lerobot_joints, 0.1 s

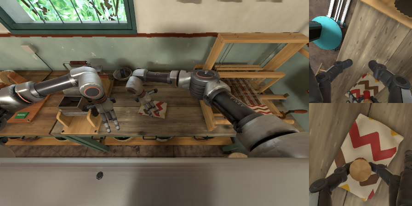R joints 73 -4 -97 64 -117 95 51, 529 27 939, 12 -35 -93, -94 -34 0, 27, tips 0 -25 144, 23 87 141, 0 20 146, -23 87 141. L joints 66 56 -76 122 -105 91 84, 397 243 1033, 0 0 -100, 94 34 0, 30, tips 0 25 145, 23 -101 130, 0 -23 146, -23 -102 129. Torso joints 839. Base. Head 0 56. Camera 121 0 1557, 56 0 -83, 0 -100 0
{"right_j1.pos": 73.1, "right_j2.pos": -4.3, "right_j3.pos": -96.6, "right_j4.pos": 63.5, "right_j5.pos": -116.7, "right_j6.pos": 95.0, "right_j7.pos": 51.4, "right_grip.pos": 21, "right_thumb_x.pos": 0.0, "right_thumb_y.pos": -25.0, "right_thumb_z.pos": 144.3, "right_index_x.pos": 23.0, "right_index_y.pos": 87.4, "right_index_z.pos": 141.0, "right_middle_x.pos": 0.0, "right_middle_y.pos": 19.5, "right_middle_z.pos": 146.0, "right_ring_x.pos": -23.0, "right_ring_y.pos": 87.4, "right_ring_z.pos": 141.0, "left_j1.pos": 65.6, "left_j2.pos": 56.5, "left_j3.pos": -76.3, "left_j4.pos": 122.2, "left_j5.pos": -104.8, "left_j6.pos": 91.2, "left_j7.pos": 83.9, "left_grip.pos": 24, "left_thumb_x.pos": 0.0, "left_thumb_y.pos": 24.9, "left_thumb_z.pos": 145.2, "left_index_x.pos": 23.0, "left_index_y.pos": -101.3, "left_index_z.pos": 130.5, "left_middle_x.pos": 0.0, "left_middle_y.pos": -23.1, "left_middle_z.pos": 146.4, "left_ring_x.pos": -23.0, "left_ring_y.pos": -102.4, "left_ring_z.pos": 129.4, "t1.pos": 838.8, "forward.pos": 0.0, "left.pos": 0.0, "turn_left.pos": 0.0, "pan.pos": 0.0, "tilt.pos": 56.0}

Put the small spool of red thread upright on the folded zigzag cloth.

{"right_j1.pos": 72.7, "right_j2.pos": -4.4, "right_j3.pos": -96.8, "right_j4.pos": 63.1, "right_j5.pos": -117.0, "right_j6.pos": 94.6, "right_j7.pos": 51.3, "right_grip.pos": 10, "right_thumb_x.pos": 0.0, "right_thumb_y.pos": -15.6, "right_thumb_z.pos": 141.5, "right_index_x.pos": 23.0, "right_index_y.pos": 87.3, "right_index_z.pos": 141.1, "right_middle_x.pos": 0.0, "right_middle_y.pos": 5.7, "right_middle_z.pos": 141.2, "right_ring_x.pos": -23.0, "right_ring_y.pos": 87.3, "right_ring_z.pos": 141.1, "left_j1.pos": 65.6, "left_j2.pos": 56.5, "left_j3.pos": -76.3, "left_j4.pos": 122.2, "left_j5.pos": -104.8, "left_j6.pos": 91.2, "left_j7.pos": 83.8, "left_grip.pos": 24, "left_thumb_x.pos": 0.0, "left_thumb_y.pos": 25.4, "left_thumb_z.pos": 145.2, "left_index_x.pos": 23.0, "left_index_y.pos": -102.6, "left_index_z.pos": 129.6, "left_middle_x.pos": 0.0, "left_middle_y.pos": -23.7, "left_middle_z.pos": 146.7, "left_ring_x.pos": -23.0, "left_ring_y.pos": -102.7, "left_ring_z.pos": 129.5, "t1.pos": 838.8, "forward.pos": 0.0, "left.pos": 0.1, "turn_left.pos": 0.0, "pan.pos": 0.0, "tilt.pos": 56.0}
